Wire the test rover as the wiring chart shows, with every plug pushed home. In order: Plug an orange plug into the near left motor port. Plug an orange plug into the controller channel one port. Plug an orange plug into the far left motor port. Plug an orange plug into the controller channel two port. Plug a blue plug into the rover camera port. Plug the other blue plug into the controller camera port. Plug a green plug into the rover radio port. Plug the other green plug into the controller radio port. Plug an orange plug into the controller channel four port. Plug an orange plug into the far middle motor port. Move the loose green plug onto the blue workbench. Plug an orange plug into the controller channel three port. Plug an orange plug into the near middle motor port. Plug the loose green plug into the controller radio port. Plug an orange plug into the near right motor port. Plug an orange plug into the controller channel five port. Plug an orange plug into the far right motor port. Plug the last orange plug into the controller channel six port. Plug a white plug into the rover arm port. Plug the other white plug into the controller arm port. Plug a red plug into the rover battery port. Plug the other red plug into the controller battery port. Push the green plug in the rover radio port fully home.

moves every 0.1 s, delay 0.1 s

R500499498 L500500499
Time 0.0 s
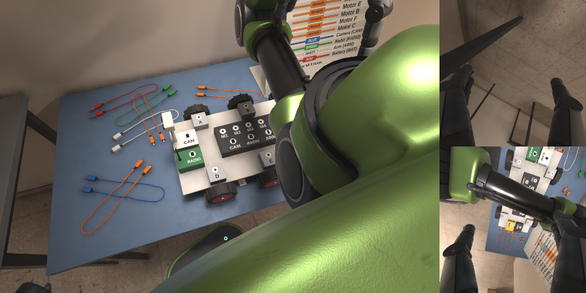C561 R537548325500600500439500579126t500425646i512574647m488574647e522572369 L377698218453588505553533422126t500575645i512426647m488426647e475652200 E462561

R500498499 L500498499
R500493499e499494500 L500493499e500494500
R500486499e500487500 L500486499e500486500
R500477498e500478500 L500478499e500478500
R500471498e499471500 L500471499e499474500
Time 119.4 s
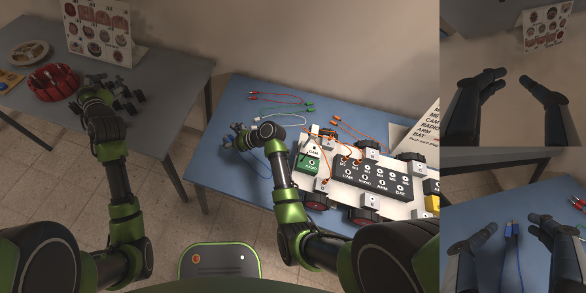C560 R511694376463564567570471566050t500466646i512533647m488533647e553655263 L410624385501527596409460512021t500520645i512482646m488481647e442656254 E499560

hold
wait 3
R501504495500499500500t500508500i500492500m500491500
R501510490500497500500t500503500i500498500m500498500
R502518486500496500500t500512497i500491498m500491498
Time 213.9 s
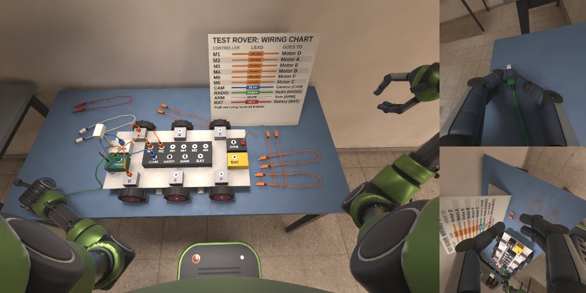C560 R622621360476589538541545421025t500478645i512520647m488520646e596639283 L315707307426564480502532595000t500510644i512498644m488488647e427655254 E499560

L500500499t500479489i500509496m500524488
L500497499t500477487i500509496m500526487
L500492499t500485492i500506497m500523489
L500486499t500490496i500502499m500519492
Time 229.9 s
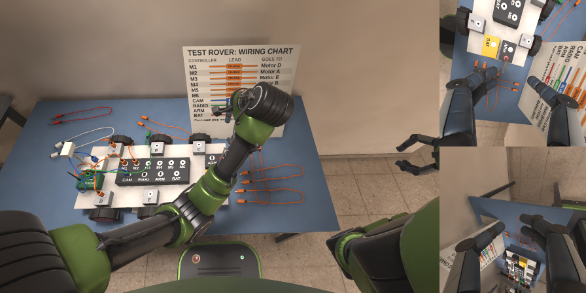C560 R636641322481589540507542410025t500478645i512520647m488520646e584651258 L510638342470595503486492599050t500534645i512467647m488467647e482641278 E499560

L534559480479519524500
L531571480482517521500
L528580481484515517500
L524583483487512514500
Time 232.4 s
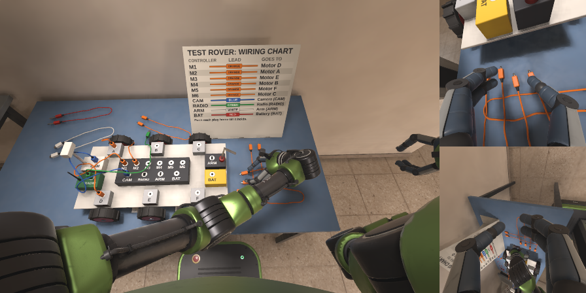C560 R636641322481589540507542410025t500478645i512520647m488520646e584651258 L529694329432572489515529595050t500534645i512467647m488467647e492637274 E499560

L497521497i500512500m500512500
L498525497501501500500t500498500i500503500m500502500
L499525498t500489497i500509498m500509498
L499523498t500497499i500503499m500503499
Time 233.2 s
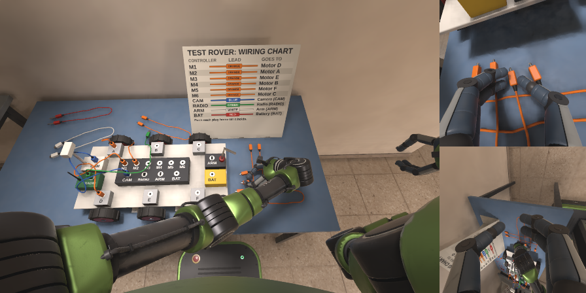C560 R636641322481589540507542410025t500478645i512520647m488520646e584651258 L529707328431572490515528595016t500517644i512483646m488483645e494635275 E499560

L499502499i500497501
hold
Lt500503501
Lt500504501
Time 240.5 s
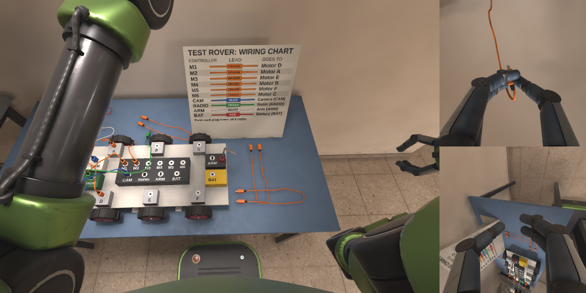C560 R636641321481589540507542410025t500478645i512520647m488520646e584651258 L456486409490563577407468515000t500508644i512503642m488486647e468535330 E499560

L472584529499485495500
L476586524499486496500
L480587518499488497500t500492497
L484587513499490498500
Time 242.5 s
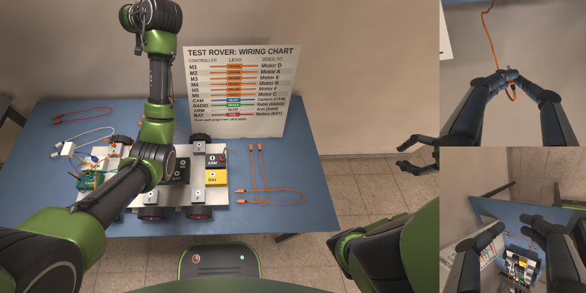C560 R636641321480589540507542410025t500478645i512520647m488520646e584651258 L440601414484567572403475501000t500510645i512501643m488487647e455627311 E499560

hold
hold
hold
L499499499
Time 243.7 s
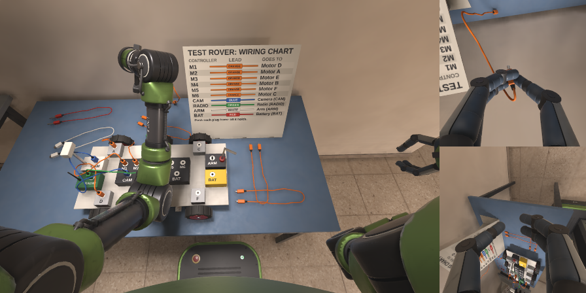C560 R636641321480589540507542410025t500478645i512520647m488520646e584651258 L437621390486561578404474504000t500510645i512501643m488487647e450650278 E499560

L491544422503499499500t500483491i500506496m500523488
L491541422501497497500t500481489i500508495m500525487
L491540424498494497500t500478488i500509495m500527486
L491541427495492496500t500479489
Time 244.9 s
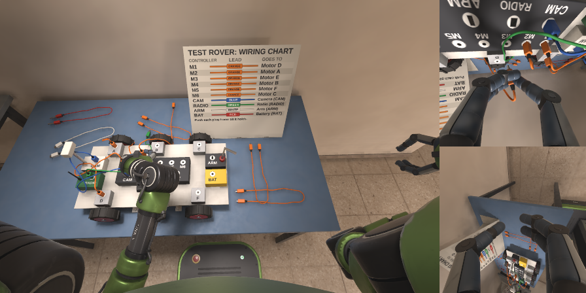C560 R636641322481589540507542410025t500478645i512520647m488520646e584651258 L431668335476571566403478488000t500509644i512504642m488487647e436654220 E499560

L500519499500499500500
L500511499m500517493
L499506499t500492497m500516493
L499503499
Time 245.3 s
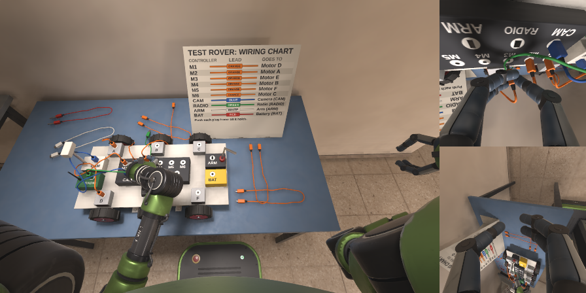C560 R636641322481589540507542410025t500478645i512520647m488520646e584651258 L431674335475571566403478487000t500510645i512501642m488487647e435653220 E499560

hold
hold
hold
hold
L499486503503500502500
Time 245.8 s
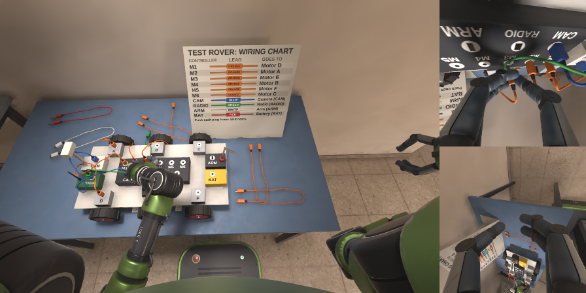C560 R636641322481589540507542410025t500478645i512520647m488520646e584651258 L431675335475571566403478487000t500510645i512501642m488487647e435653219 E499560

L499471507505500503500
L499450512508499505500
L498435514509498507500
L498423513509496509500
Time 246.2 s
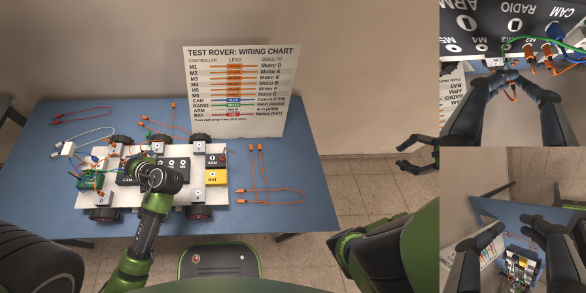C560 R636641322481589540507542410025t500478645i512520647m488520646e584651258 L431663338471565570405474485000t500510645i512501642m488487647e436654223 E499560

L499417508507494510500
L504415501502492511500t500490496i500501500m500517493
L509421495497491512500t500487494i500503499m500519492
L517452488492497511500t500484492i500505498m500521490
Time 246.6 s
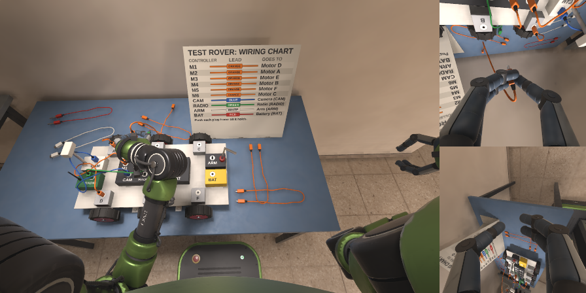C560 R636641322481589540507542410025t500478645i512520647m488520646e584651258 L431639340461558571409465478000t500510645i512502642m488487647e439656234 E499560

L522491484491505509500t500482491i500506497m500523489
L520534484493514502500t500480490i500507496m500525488
L515561487498519495500t500482491i500506497m500524488
L510577490500518490500t500488495i500501500m500520491
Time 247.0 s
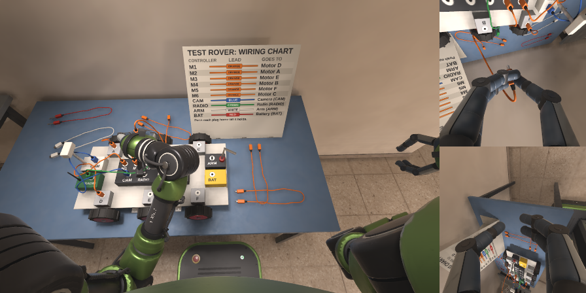C560 R636641322480589540507542410025t500478645i512520647m488520646e584651258 L438639336462561569410457489000t500509645i512504642m488487647e437656234 E499560

L508581492500515488500m500519491
L507575495500510491500t500486493i500502498m500521490
L505565497500506494500t500483491i500505497m500523489
L502550499t500480490i500507496m500525488
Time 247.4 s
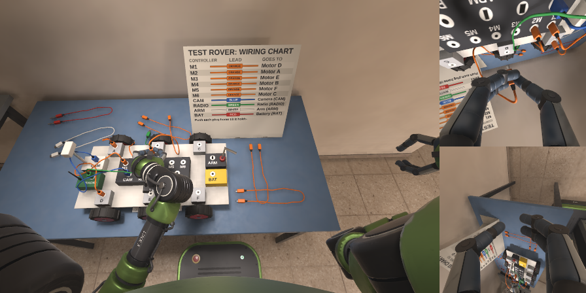C560 R636641322481589541507542410025t500478645i512520647m488520646e585651259 L441661335478564573406466501000t500509645i512503642m488487647e431653221 E499560

L500538499499501498500t500478488i500508495m500527486
L499525500t500481490i500506496m500525487
L499516499t500487494i500501499m500521490
L499509499t500493498i500497502m500516493
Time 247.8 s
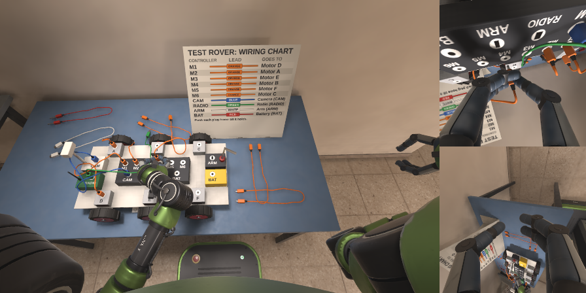C560 R636641322480589540507542410025t500478645i512520647m488520646e584651258 L442674334480565573405468502000t500509645i512504641m488487647e429652217 E499560

hold
L499501500t500492497
hold
hold
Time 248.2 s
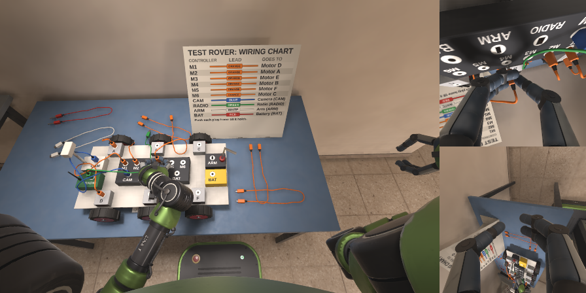C560 R636641322481589540507542410025t500478645i512520647m488520646e584651258 L442675335480565573405468502000t500510646i512502643m488487647e429652217 E499560

L499500499
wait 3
L500501499
L500502498
L500504499501500499500
L499506499
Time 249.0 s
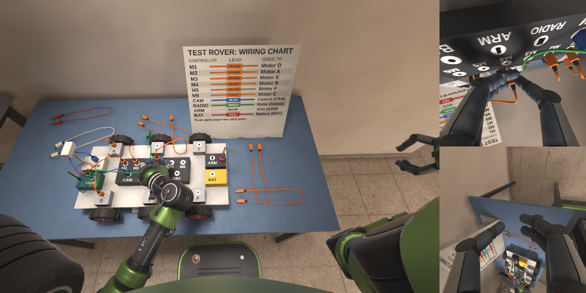C560 R636641322481589540507542410025t500478645i512520647m488520646e584651258 L442676334480565573405468502000t500510646i512502643m488487647e429652217 E499560

L499507500
L499507500
L499508499
L499509499t500488494i500501499m500517492
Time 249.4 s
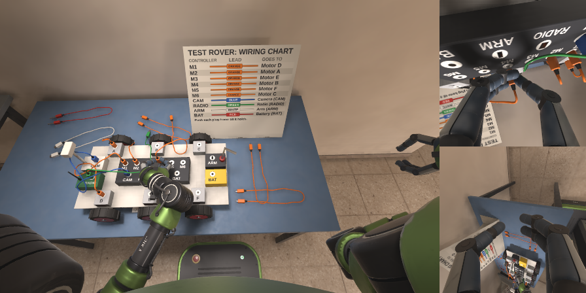C560 R636641322481589540507542410025t500478645i512520647m488520646e584651259 L442678335480564574405469502000t500510646i512502643m488487647e429652217 E499560

L499510499t500485493i500503498m500519492
L499510500t500482491i500505497m500521490
Lt500480490i500506497m500522490
L498507501t500478488i500507496m500524488
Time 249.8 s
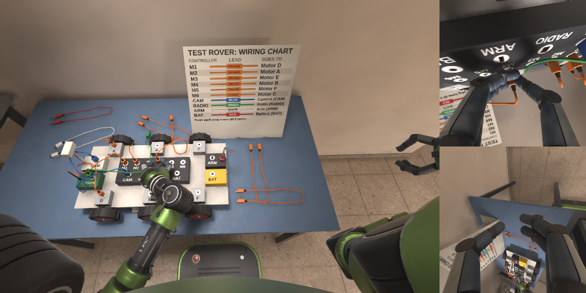C560 R636641322480589541507542410025t500478645i512520647m488520646e584651259 L442679335480564574405469502000t500510645i512503642m488488646e429652217 E499560

Lt500477487i500508495m500525487
Li500507496
L499505500t500478488
hold
L499503500
L499500500
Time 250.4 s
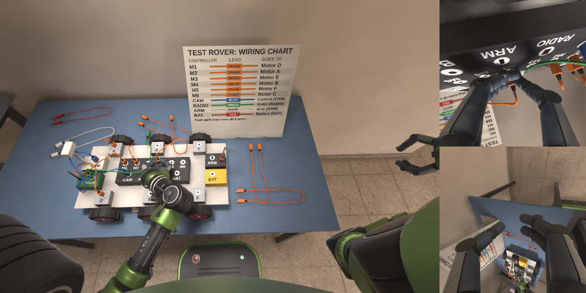C560 R636641322480589541507542410025t500478645i512520647m488520646e584651259 L442680335480564574405469502000t500509644i512504641m488488646e429652217 E499560

L499498500t500489495i500503498m500514495
Lt500501500i500501500m500501500
Lt500502500i500498500m500499500
Lt500503500i500497500m500498500
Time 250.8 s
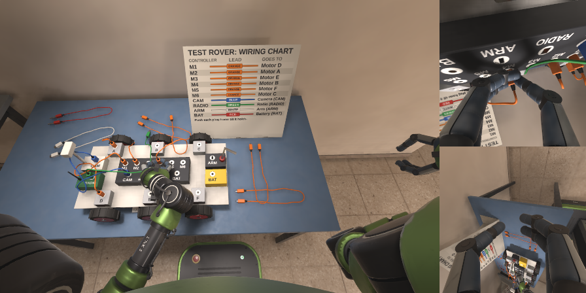C560 R636641322481589540507542410025t500478645i512520647m488520646e584651258 L442679335481565574405469502000t500511645i512504641m488486647e429652217 E499560

Lt500503499i500496500m500497499
Lt500507500i500486503m500493500
Li500484504
Lt500505501i500485504m500497500
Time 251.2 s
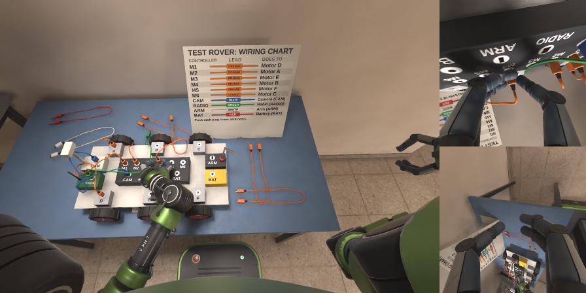C560 R636641322481589540507542410025t500478645i512520647m488520646e584651258 L442679335480565574405469502013t500517645i512493643m488480647e429652217 E499560

Li500489503m500501500
hold
L499498498
L500494496i500495502
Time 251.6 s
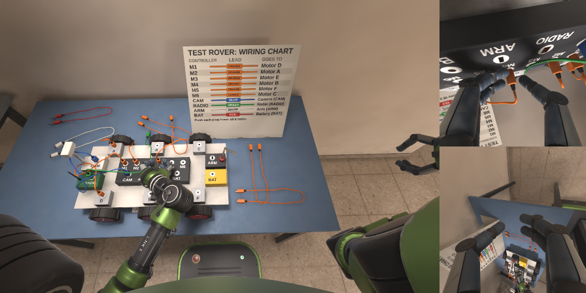C560 R636641322481589540507542410025t500478645i512520647m488520646e584651258 L442679335480565574405469502019t500519645i512485645m488481647e429652217 E499560

L501487493i500495502
L503477489i500498501
L504464487501500499500
L506451488504500498500
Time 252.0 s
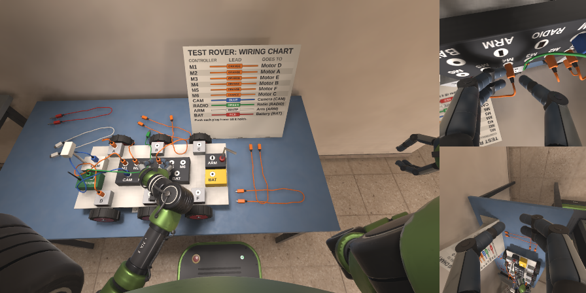C560 R636641322480589540507542410025t500478645i512520647m488520646e584651258 L443673332481565574405469502021t500519645i512481647m488481647e427651216 E499560

L504450499507495492500
L502462517511488483500
L499480535512481475500
L498494547512477471500
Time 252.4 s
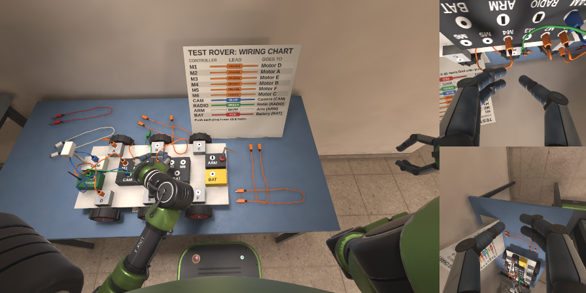C560 R636641322481589541507542410025t500478645i512520647m488520646e584651259 L444660334482561577402480493021t500519645i512481647m488481647e428652219 E499560

L498502553510475470500
L498507556509475469500
L498510556508475469500t500509500i500492500m500492500
L497512556507474468500t500515500i500486500m500486500
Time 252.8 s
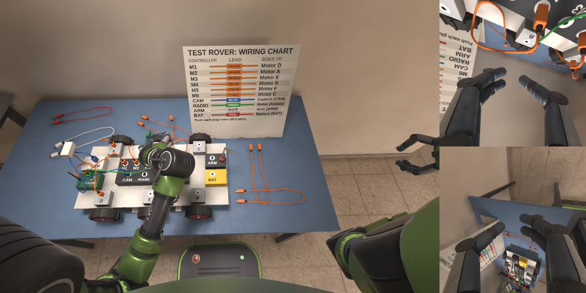C560 R636641322481589540507542410025t500478645i512520647m488520646e584651258 L444661351481558579407515467021t500519645i512481647m488481647e439656235 E499560

L497513554506474468500
L496513553506474468500
L496513550506475468500
L496513548506475467500
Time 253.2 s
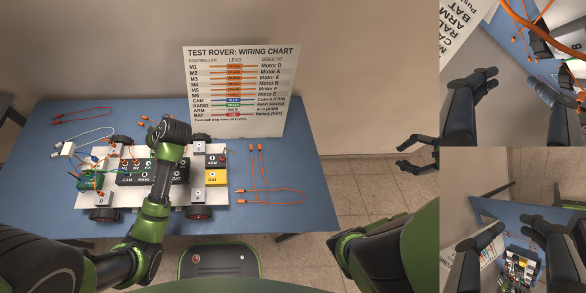C560 R636641322481589540507542410025t500478645i512520647m488520646e584651258 L443666371478559577435551443049t500534645i512467647m488468647e447656259 E499560

L496512544506475467500
L496512540506475467500
L497512537507476468500
L497512533507476468500
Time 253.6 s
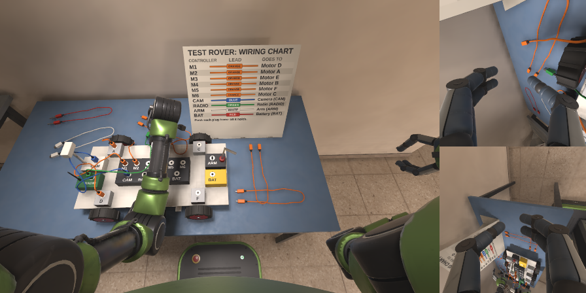C560 R636641322481589540507542410025t500478645i512520647m488520646e584651258 L442670383479562576470570435050t500534645i512467647m488467647e447653270 E499560

L497512530508476468500
L497511527508475467500
L498512524508475467500
L498512523508475468500
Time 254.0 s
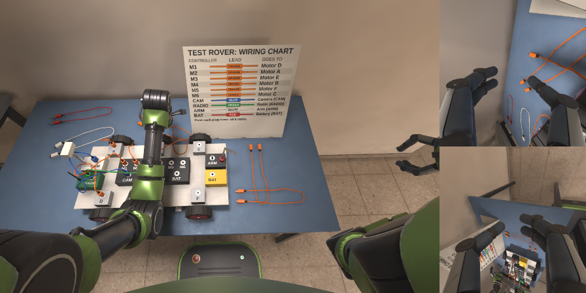C560 R636641321480589540507542410025t500478645i512520647m488520646e584651258 L442674393480563575515578439050t500534645i512467647m488467647e446650278 E499560

L498513521507474468500
L498513520506474468500
L498514518504474468500
L498515517502474468500
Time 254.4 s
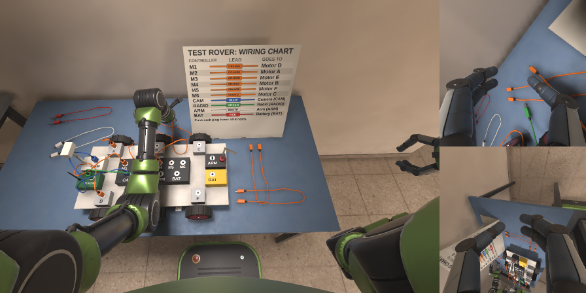C560 R636641321480589540507542410025t500478645i512520647m488520646e584651258 L442679401481565574562566458050t500534645i512467647m488467647e443648283 E499560

L498517516501474468500
L498520515499474468500
L498526512496476472500
L498531511492481478500
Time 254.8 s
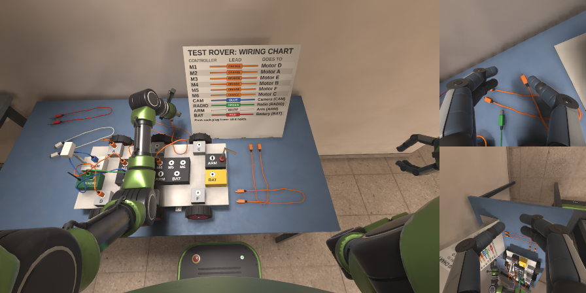C560 R636641321481589540507542410025t500478645i512520647m488520646e584651258 L442685406483571569588543478050t500534645i512467647m488467647e441647285 E499560

L499530508491487485500
L499525504492493491500
L499516502494497496500
L499509500
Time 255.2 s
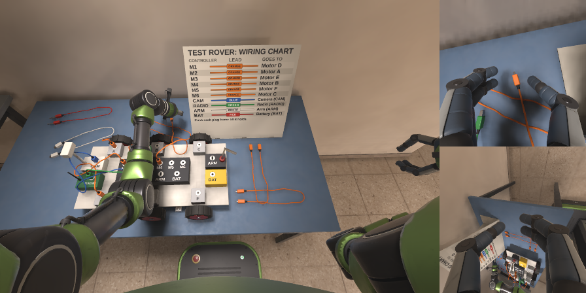C560 R636641321481589540507542410025t500478645i512520647m488520646e584651258 L441695408486580559596525488050t500534645i512467647m488467647e439644291 E499560

L499504500
hold
hold
hold
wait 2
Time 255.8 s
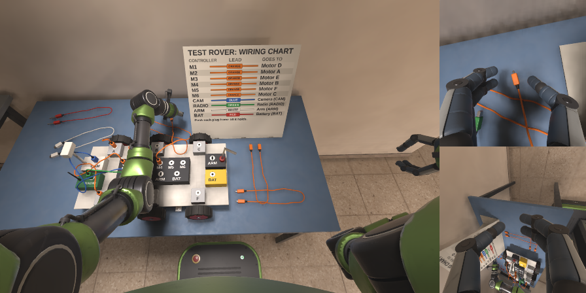C560 R636641321481589540507542410025t500478645i512520647m488520646e584651258 L441696409486581558596525488050t500534645i512467647m488467647e439643293 E499560

L499505499498500499500t500492500i500509500m500508500
L499510500496500498500t500488500i500513500m500512500
L498517500495500498500t500488500m500512500
L499519501495499498500t500496499i500504499m500503499
L499521500496499498500t500488496i500510497m500510497
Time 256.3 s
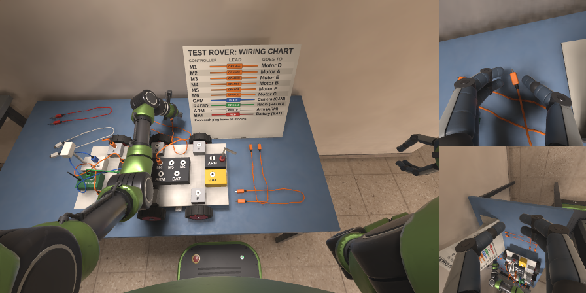C560 R636641321481589540507542410025t500478645i512520647m488520646e584651258 L441700409488583554596523487028t500523645i512478647m488478647e439642295 E499560

L500518500497500499500t500497499i500504499m500503499
L500515498t500489497i500510498m500509498
L500511498499500500500t500504502i500498501m500498501
L499507498t500497500i500503500m500502500
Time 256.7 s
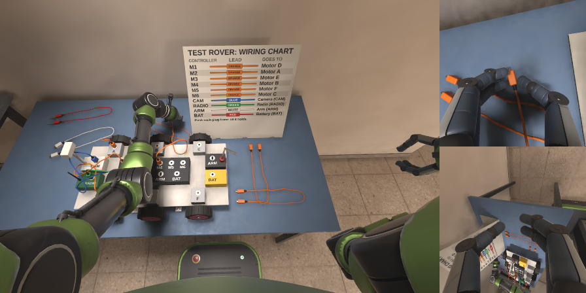C560 R636641321481589540507542410025t500478645i512520647m488520646e584651258 L441706409488585551597521487013t500515643i512485645m488484645e438640298 E499560

Lt500506503i500495502m500496502
Li500496501
hold
Lt500497500i500504500m500503500
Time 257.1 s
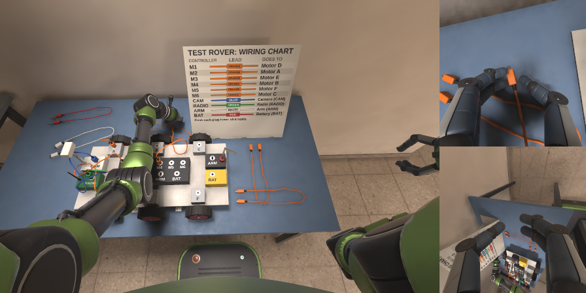C560 R636641321481589540507542410025t500478645i512520647m488520646e584651258 L441707409488585551597521487022t500520646i512481647m488481646e438639298 E499560

Lt500495500i500505500m500505500
Lt500495500i500505500
Lt500495500i500505500m500504500
Lt500495500i500505500m500505500
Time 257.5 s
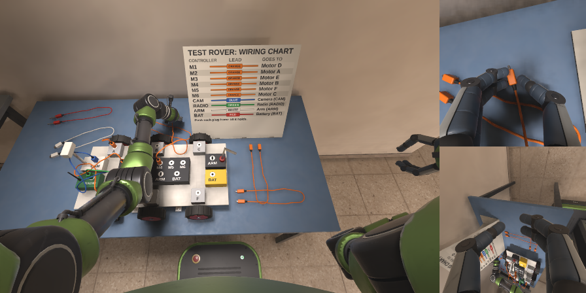C560 R636641321481589540507542410025t500478645i512520647m488520646e584651258 L441707409488585551597521487013t500515646i512486647m488485646e438639298 E499560

Lt500495500i500505500
Lt500500499i500506500m500501500
Li500506500m500499500
Lt500500499i500506499
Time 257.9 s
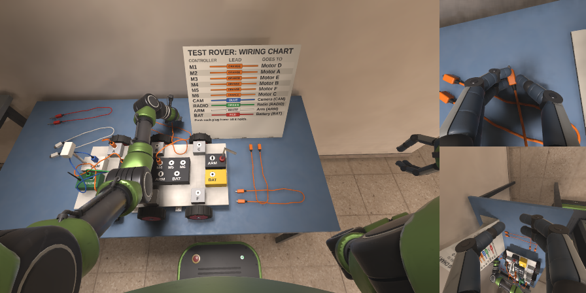C560 R636641321481589540507542410025t500478645i512520647m488520646e584651258 L441707409488585551597522487008t500514646i512490647m488487647e438639298 E499560

Lt500493498i500504498m500505498
Lt500483493i500511494m500514495
Lt500475487i500517490m500520491
L499499499i500515492m500521490
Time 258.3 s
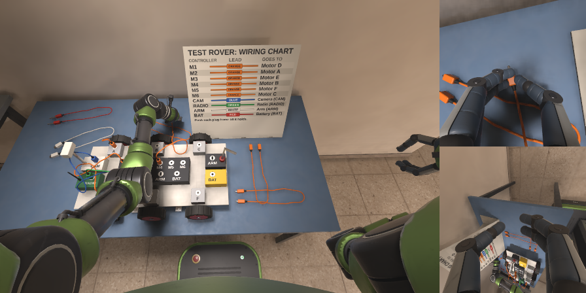C560 R636641321480589540507542410025t500478645i512520647m488520646e584651258 L441707409488585551597521487000t500510644i512497644m488487647e438639298 E499560

L499495499t500487494i500505498m500518492
L499491499t500495498i500499501m500515494
L499485499
L499481499t500492497i500501500m500510496
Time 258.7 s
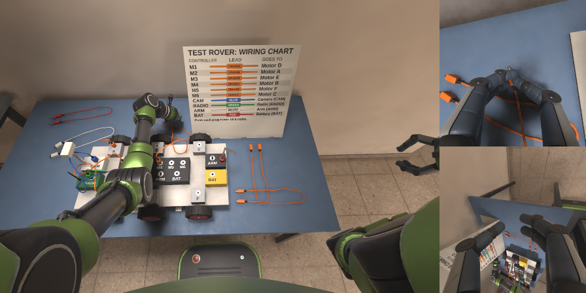C560 R636641321481589540507542410025t500478645i512520647m488520646e584651258 L441706409488585551597521487000t500507643i512500643m488489646e438640298 E499560

L498477500t500493497m500506498
L498478500t500493497m500502500
L499484499t500493497i500504498m500504499
L499491499t500501503i500498503m500499503
